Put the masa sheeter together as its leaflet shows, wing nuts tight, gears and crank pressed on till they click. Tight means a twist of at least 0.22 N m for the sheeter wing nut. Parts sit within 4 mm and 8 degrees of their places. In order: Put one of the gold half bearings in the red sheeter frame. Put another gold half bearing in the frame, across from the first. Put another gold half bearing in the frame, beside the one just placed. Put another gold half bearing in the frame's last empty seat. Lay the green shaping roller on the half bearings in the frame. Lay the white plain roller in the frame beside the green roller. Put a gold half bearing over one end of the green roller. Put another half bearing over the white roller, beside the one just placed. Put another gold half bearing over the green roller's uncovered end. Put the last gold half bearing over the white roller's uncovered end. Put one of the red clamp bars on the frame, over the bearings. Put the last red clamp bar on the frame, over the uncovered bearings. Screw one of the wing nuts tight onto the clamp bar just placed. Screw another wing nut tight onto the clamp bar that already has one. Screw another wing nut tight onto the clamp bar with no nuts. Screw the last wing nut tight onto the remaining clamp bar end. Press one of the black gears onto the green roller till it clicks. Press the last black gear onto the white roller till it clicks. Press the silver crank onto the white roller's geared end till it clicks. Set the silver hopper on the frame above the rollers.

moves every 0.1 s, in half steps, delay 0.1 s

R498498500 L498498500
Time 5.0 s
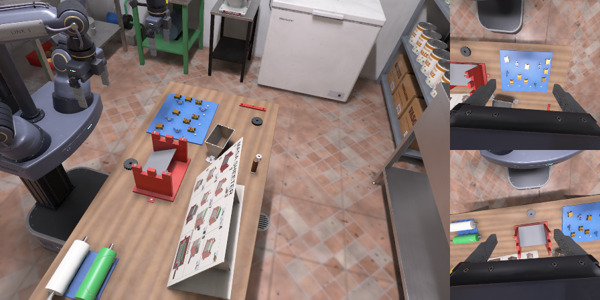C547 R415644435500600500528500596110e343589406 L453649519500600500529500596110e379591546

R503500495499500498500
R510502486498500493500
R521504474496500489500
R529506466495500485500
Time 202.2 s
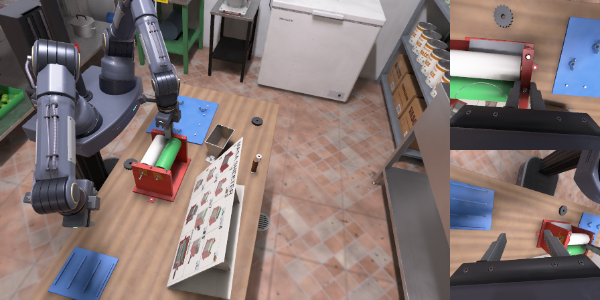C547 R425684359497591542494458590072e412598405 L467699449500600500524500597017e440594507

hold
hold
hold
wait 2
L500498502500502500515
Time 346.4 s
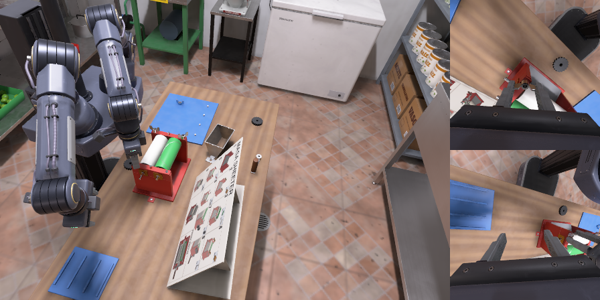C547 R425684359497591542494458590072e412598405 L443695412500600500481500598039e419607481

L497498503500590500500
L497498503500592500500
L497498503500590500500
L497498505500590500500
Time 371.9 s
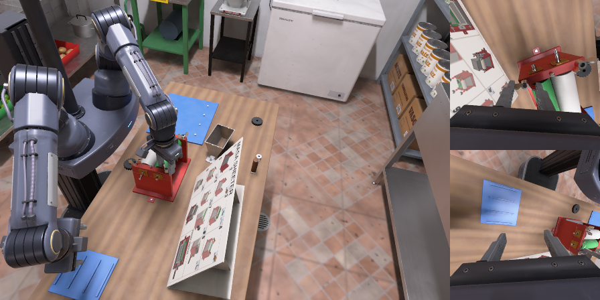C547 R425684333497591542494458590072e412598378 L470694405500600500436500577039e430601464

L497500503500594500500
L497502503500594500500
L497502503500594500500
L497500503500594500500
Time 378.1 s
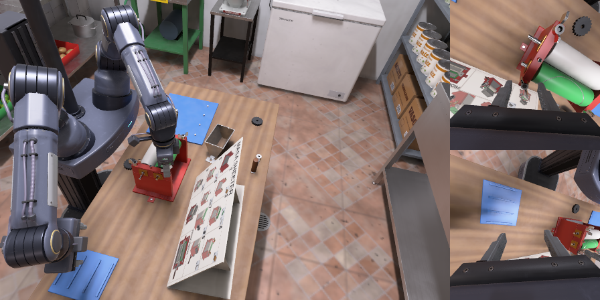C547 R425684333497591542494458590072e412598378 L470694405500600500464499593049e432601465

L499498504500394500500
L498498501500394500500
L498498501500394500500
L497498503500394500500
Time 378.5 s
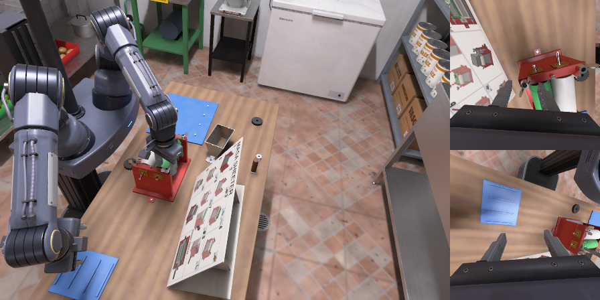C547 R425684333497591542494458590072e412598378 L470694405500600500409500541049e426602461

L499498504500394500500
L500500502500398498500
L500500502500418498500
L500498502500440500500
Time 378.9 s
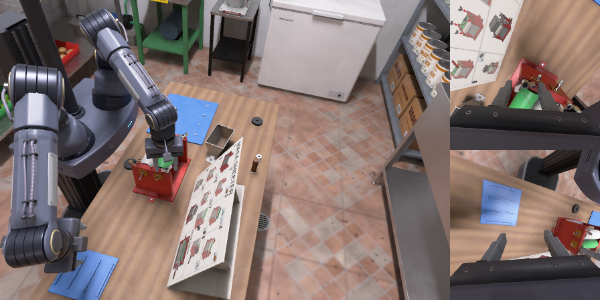C547 R425684333497591542494458590072e412598378 L470694405500600500406500467049e420604457

L499498504500468500500
hold
hold
L498498501500500500479
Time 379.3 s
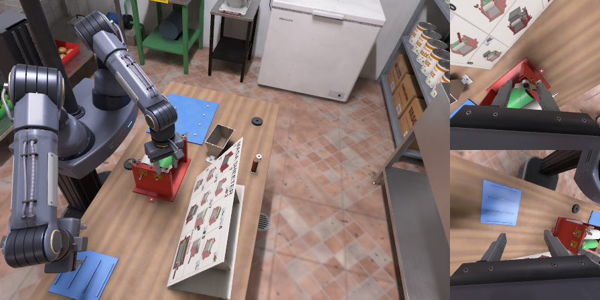C547 R425684333497591542494458590072e412598378 L470694405500600500414500448049e419605457

hold
hold
hold
hold
hold
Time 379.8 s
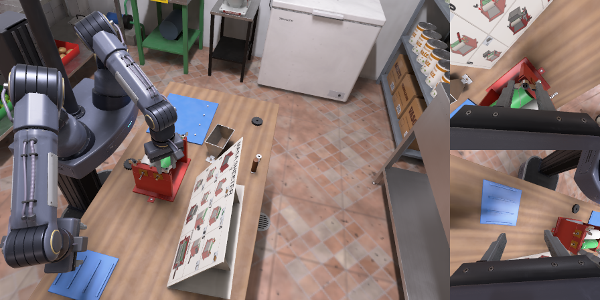C547 R425684333497591542494458590072e412598378 L469694405500600500415500448039e419605457

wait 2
L500498502498522500500
L500498502498546500500
L500498502500568500500
L500498502500588500500
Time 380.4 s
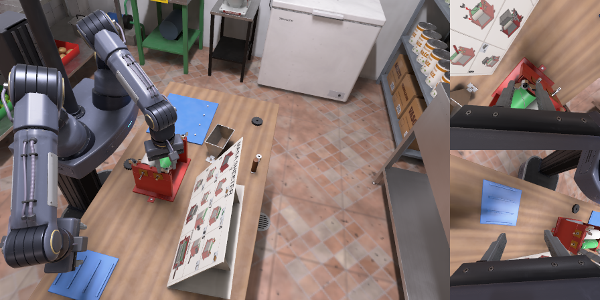C547 R425684333497591542494458590072e412598378 L470694405500600500403500476039e421604458

L500498502500598500500
L500498502500600500500
L498498501500598502500
L497498503500600502500
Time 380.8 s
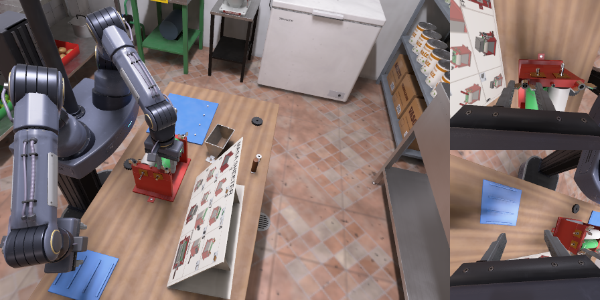C547 R425684333497591542494458590072e412598378 L470694405500600500412500548039e427602462

L497498503500598502500
L497498503500598502500
L497500503500598502500
L497500503500598500500
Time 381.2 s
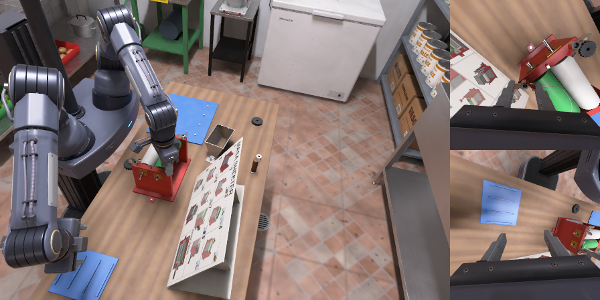C547 R425684333497591542494458590072e412598378 L470694405500600500467500594039e433601466

L497500503500598500500
L497500503501600502500
L497500505502600500500
L497500505500598500500
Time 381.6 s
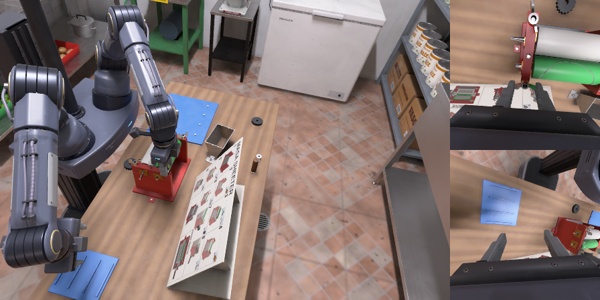C547 R425684333497591542494458590072e412598378 L470694405500600500539500592039e439601469

L497500505502598500500
L497498505502600500500
L497498505502600500500
L497498505502598500500
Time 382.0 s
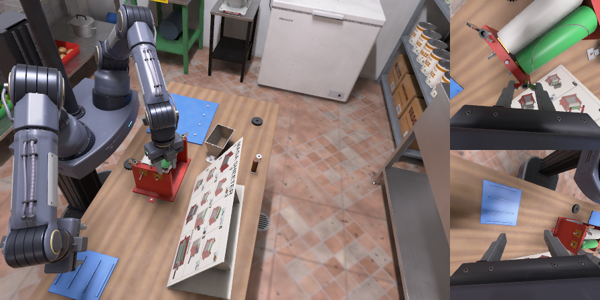C547 R425684333497591542494458590072e412598379 L470694404500600500591500541039e445603472

L497498505502598500500
L499498506502598500500
L499498506502598500500
L499498506500598500500
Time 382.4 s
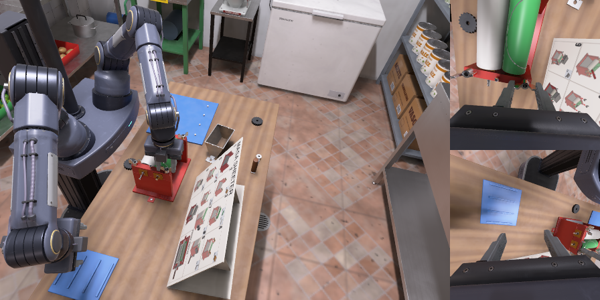C547 R425684333497591542494458590072e412598379 L470694404500600500595500470039e451605475

L499498506500600498500
L499498506500600498500
L499500506500598500500
L499500506500598500500
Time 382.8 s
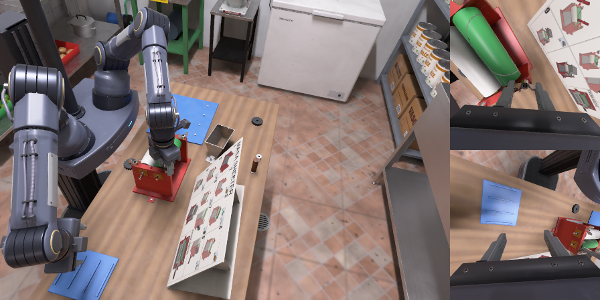C547 R425684333497591542494458590072e412598379 L469694405500600500550500413039e456608477

L499500504500598500500
L499500504500598500500
L499500504500596500500
L499500504500598500500
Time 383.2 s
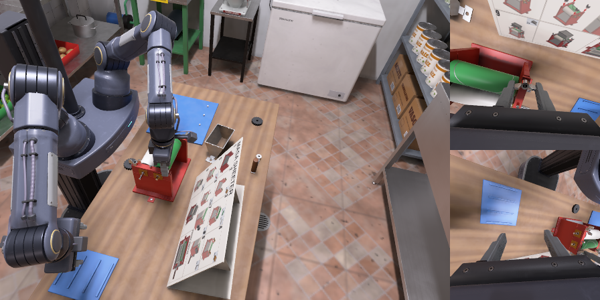C547 R425684333497591542494458590072e412598379 L469694405500600500479500402039e460611479

L499500504500600500500
L499500504500594500500
L499500504500578500500
L499498504500558500500
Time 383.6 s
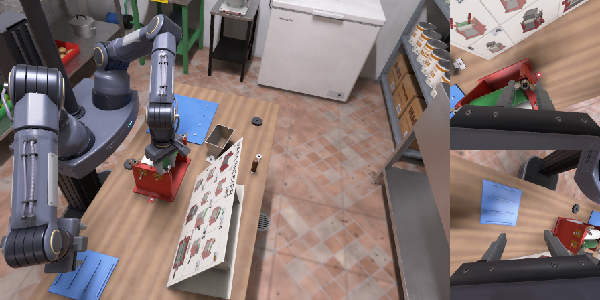C547 R425684333497591542494458590072e412598378 L469695405500600500423500437039e464614480

L500498502500532500500
hold
hold
L500498502500500500514
L500498502500500500510
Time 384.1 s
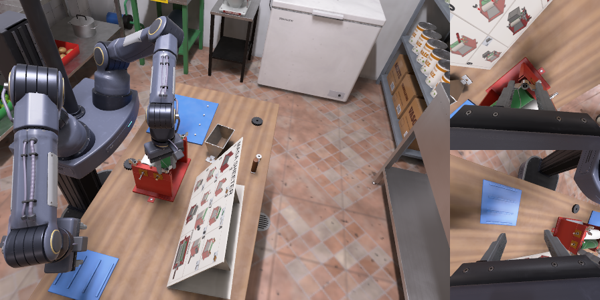C547 R425684333497591542494458590072e412598378 L469695405500600500414500448039e465615480

hold
hold
L497500503500496500500
L497498503500478500500
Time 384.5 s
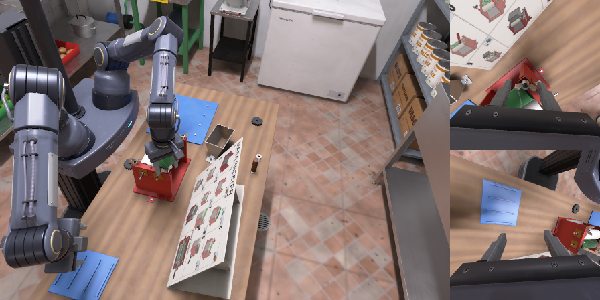C547 R425684333497591542494458590072e412598378 L470695405500600500414500448049e465615480

L497498503500454500500
L500498502498428500500
L500498502499408498500
L499498504500396500500
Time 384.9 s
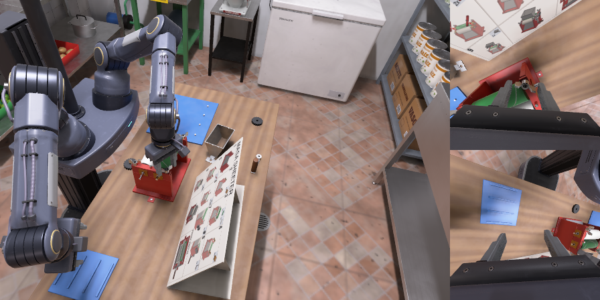C547 R425684333497591542494458590072e412598378 L470695405500600500442500419049e462612480

L497498503500394500500
L500498502500396500500
L498500501500396500500
L497500503500394500500
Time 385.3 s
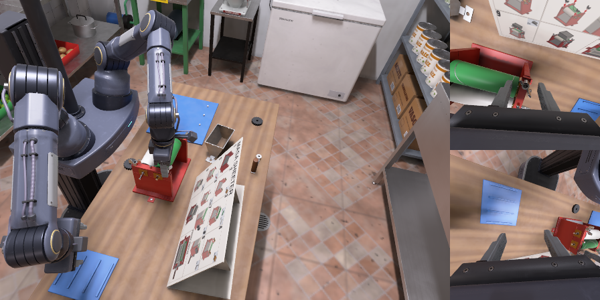C547 R425684333497591542494458590072e412598378 L470695405500600500517500401049e457608478

L499498504500396500500
L500496502500396500500
L500498502500394500500
L498498501500396500500
